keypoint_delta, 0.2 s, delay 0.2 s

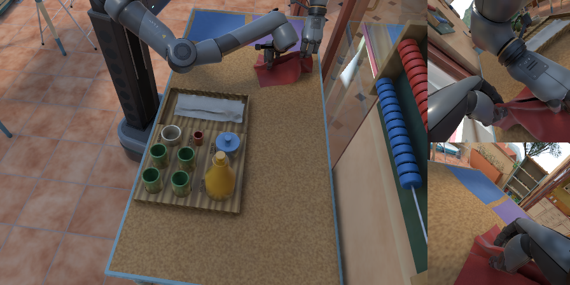R 227 803 977, 0 100 0, 1 0 100, 23, tips 19 27 124, 25 67 125, 6 67 125, -13 40 67. L 346 730 946, 0 100 0, 13 0 99, 0, tips 23 -39 123, 24 -55 123, 6 -49 120, -13 -40 67. Base. Camera 836, 0 81 59, 100 0 0

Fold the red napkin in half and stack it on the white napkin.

R500502495500502515500499506t500500500i500499500m500499500r500500500 Lt501495499i499506498m500500500r500500501 B500500500
